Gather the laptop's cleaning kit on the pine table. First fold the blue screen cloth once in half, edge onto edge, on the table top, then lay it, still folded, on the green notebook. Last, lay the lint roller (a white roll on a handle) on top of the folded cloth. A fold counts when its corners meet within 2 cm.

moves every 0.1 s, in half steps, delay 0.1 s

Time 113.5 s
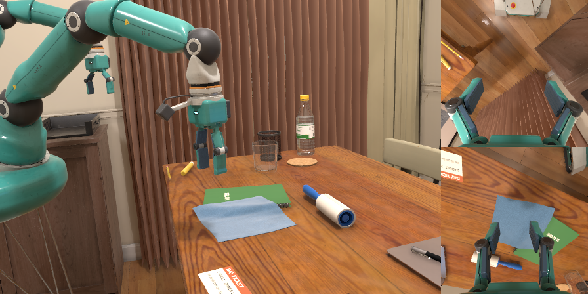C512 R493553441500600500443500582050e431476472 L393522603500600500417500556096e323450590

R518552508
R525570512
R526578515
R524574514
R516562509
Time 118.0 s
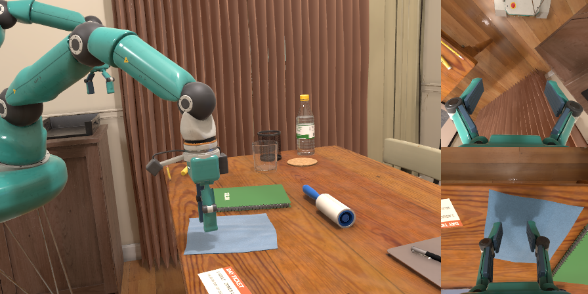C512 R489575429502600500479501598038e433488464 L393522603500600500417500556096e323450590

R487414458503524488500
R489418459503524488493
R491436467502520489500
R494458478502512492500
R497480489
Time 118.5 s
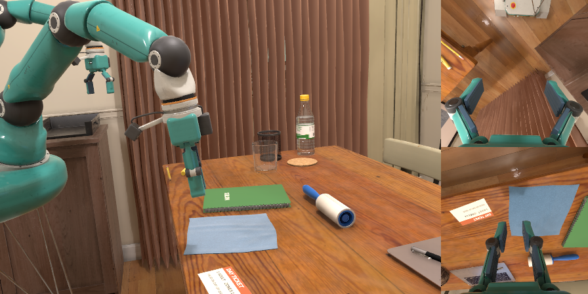C512 R486556419513599500499500600026e426477463 L393522603500600500417500556096e323450590

R499492497500502500500
hold
hold
R508510498
R518526497
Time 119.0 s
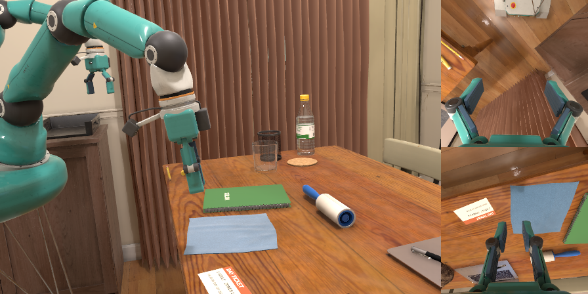C512 R486555419514599500501500600026e425476462 L393522603500600500417500556096e323450590

R530548496
R540564495500502500500
R544572496
R542570495
R531560495
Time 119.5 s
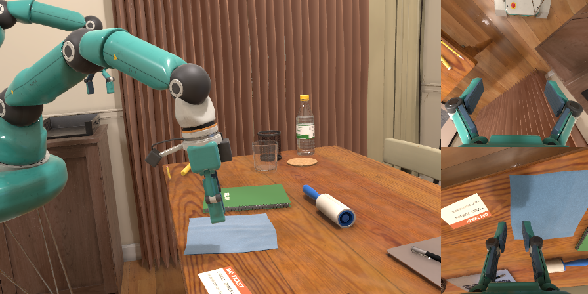C512 R495569418513599500501499600026e432492459 L393522603500600500417500556096e323450590

R520548498
R510538499
R505532499
R503522499
R500514500
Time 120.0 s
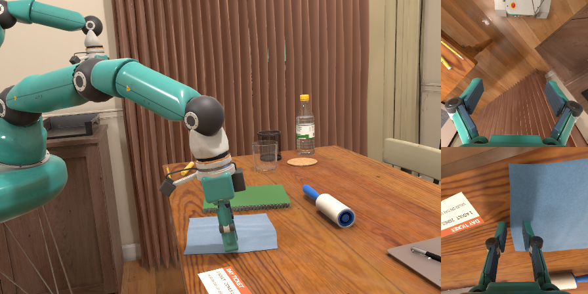C512 R500583417513599500501500600026e436507458 L393522603500600500417500556096e323450590

hold
hold
R501496498
hold
hold
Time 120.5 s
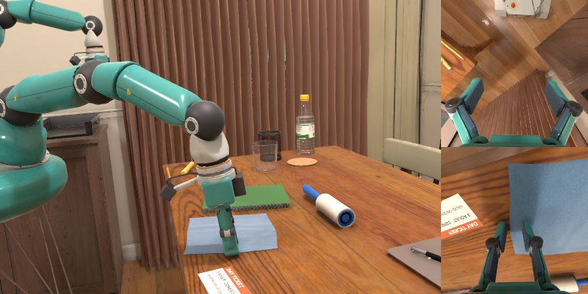C512 R500585417514599500501500600026e436508458 L393522603500600500417500556096e323450590

hold
R500498500
R500500500
R500502500
R500502500500502500500
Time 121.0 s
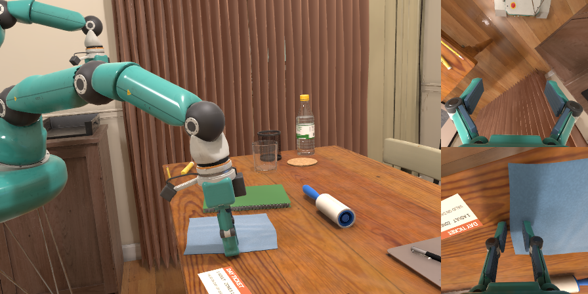C512 R500585417514599500501500600026e436508458 L393522603500600500417500556096e323450590

hold
R500502500500500500495
R501502503
R500502504500500500490
R501502505
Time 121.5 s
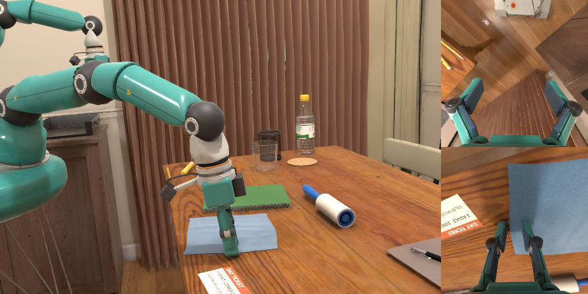C512 R500585417514599500502500600024e436508458 L393522603500600500417500556096e323450590

R501504505500500500491
R500504504
R500502504500500500497
R499504506
R499504506500500500495
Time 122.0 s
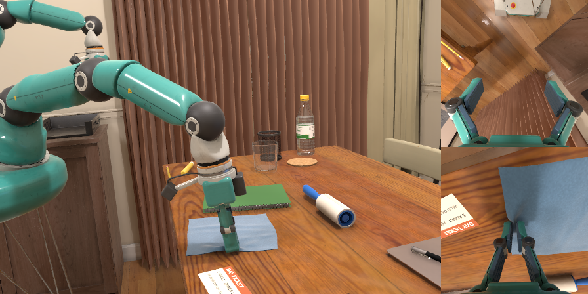C512 R500585419514599500502500600007e436507458 L393522603500600500417500556096e323450590

R499504506
R499504506
hold
hold
hold
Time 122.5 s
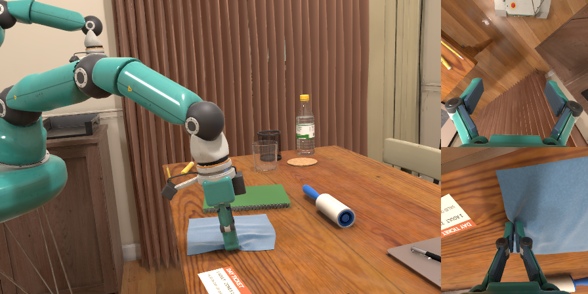C512 R500585420514599500502500600002e436505459 L393522603500600500417500556096e323450590

hold
R501502503495500501500
R500502504487500502500
R499500506478500501500
R498496508469502501500
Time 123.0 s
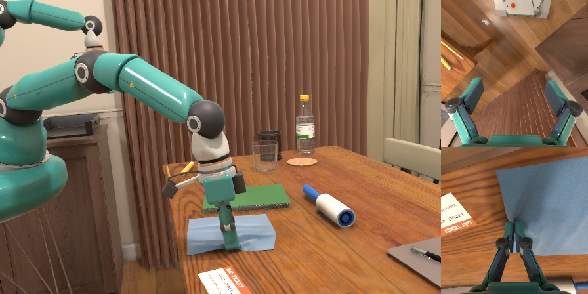C512 R500585420514599493502506600002e436503460 L393522603500600500417500556096e323450590

R498494508464500502500
R499492509464500502500
R499492509462500501500
R500490507462500501500
R500490507462500501500
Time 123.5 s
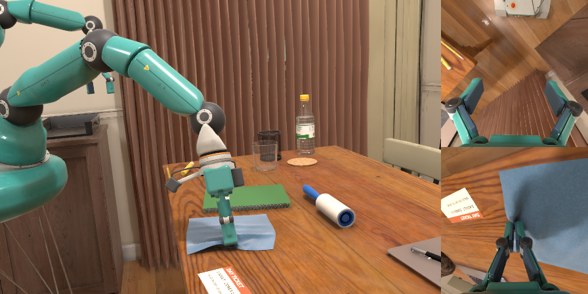C512 R500584422513593465502535594002e438492469 L393522603500600500417500556096e323450590

R500490507462500501500
R500492507462500501500
R499492509462500501500
R501490514463500500500
R501490522463500500500
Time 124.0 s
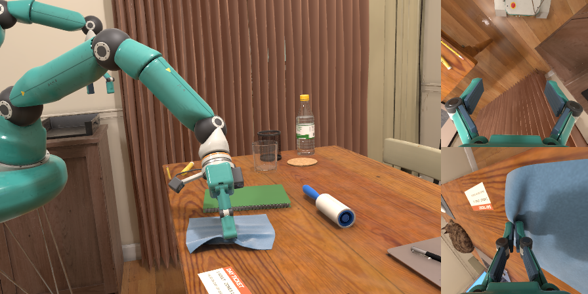C512 R500582425512573433501567574002e441491477 L393522603500600500417500556096e323450590

R501490531465500501500
R500490537467500502500
R501490542475500499500
R501492547487500499500
R499496550497500501500
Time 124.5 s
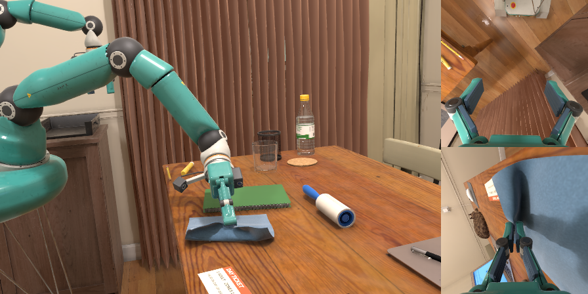C512 R500580435512552416501585553002e446495485 L393522603500600500417500556096e323450590

R498498555504502500500
R500498556507502500500
R498498555509500501500
R498500547509500501500
R498504543512500500500
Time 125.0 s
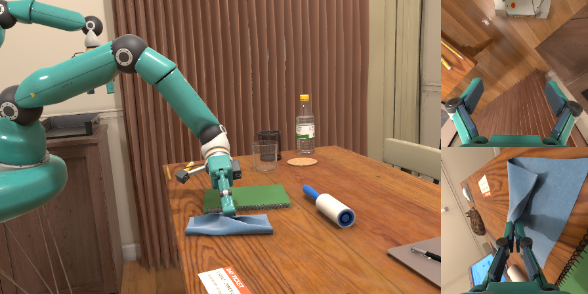C512 R500581449512556418501583556002e447493492 L393522603500600500417500556096e323450590

R500506537512500500500
R500506532509500501500
R499506522507500500500
R498504515507500500500
hold
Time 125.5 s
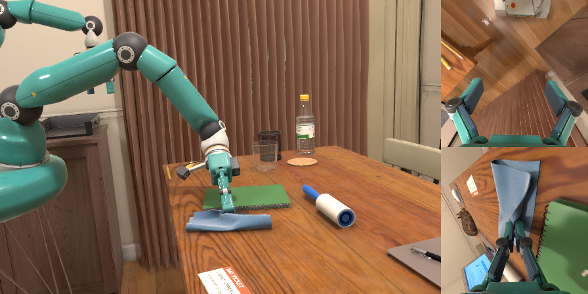C512 R500583458512562423501578563002e446492496 L393522603500600500417500556096e323450590

hold
hold
R500498500500496500500
R499496502500492500500
R498496503500490500500
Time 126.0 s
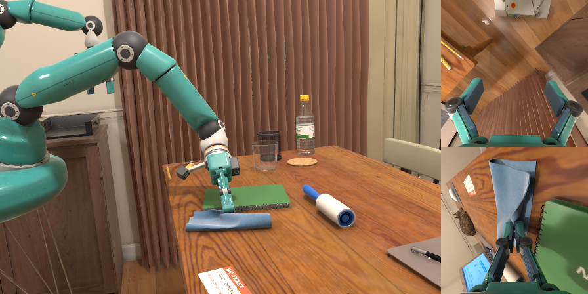C512 R500583459514564424500576564002e446491496 L393522603500600500417500556096e323450590

R498496503500486500500
R498498503500488500500
R499496502500492500500
hold
R500498500500498500500
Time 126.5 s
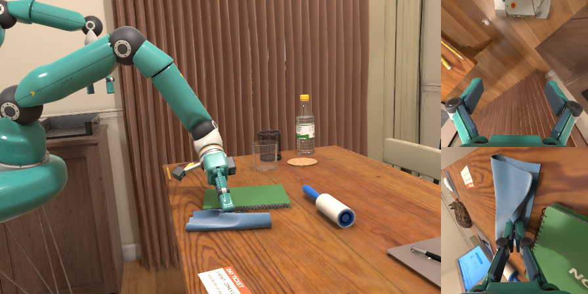C512 R499583460521564426494577564002e445488495 L393522603500600500417500556096e323450590

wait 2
R498496499
R498496499500500500514
R500494500500500500506
R500494500500500500513
R500492500
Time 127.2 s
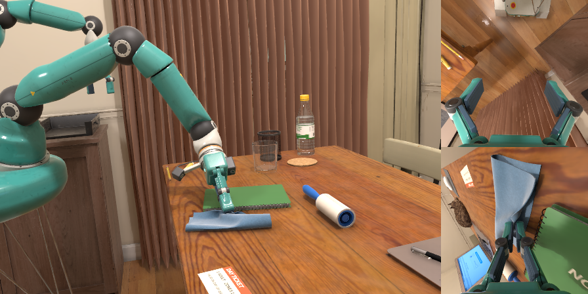C512 R499583460521564426493577564007e445488495 L393522603500600500417500556096e323450590

R498492499
R498492499
R500494500
R501492503
R498486508
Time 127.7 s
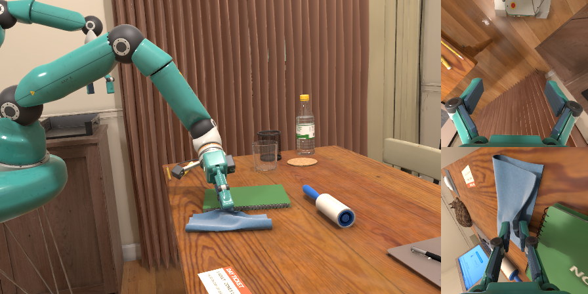C512 R499582460521564426493577564015e445487495 L393522603500600500417500556096e323450590

R494478515
R492470521
R493460524
R492452521
R492446509502494504500
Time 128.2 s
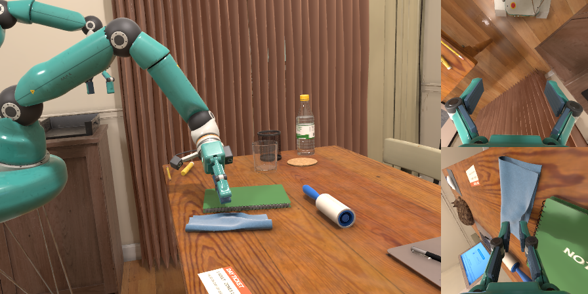C512 R498577464521564426494577564015e442482497 L393522603500600500417500556096e323450590

R493444496507486508505
R489458482512474516500
R486474473515464522504
R483484469517458526500
R481488468519456527500
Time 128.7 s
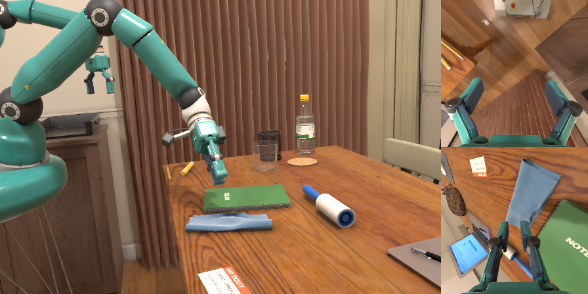C512 R496565464526570433477571566020e433469493 L393522603500600500417500556096e323450590

R481488468519456527500
R481488468519458527504
R484488472517460526500
R486488473515462522505
R485490475515464522500
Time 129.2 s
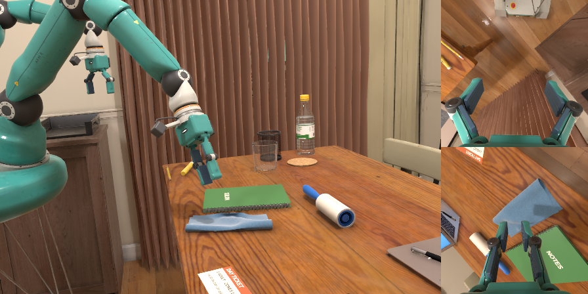C512 R491562455528586458436549559023e423461484 L393522603500600500417500556096e323450590

R485490475515464522500
R485490475515462522500
R481488473518458524500
R479488472519456527504
R482488471519454527500
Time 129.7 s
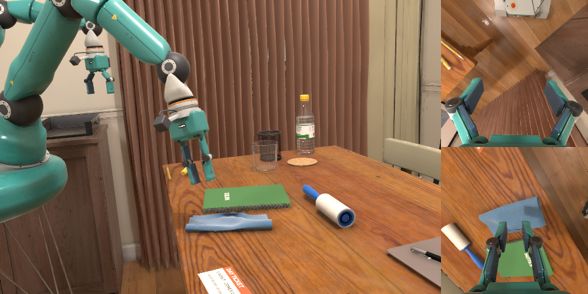C512 R487560448520596479411526538025e421462479 L393522603500600500417500556096e323450590

R484488472520456525500
R485490478514466520500
R488494484508478514500
R492496493505490507500
R498496499502498501504
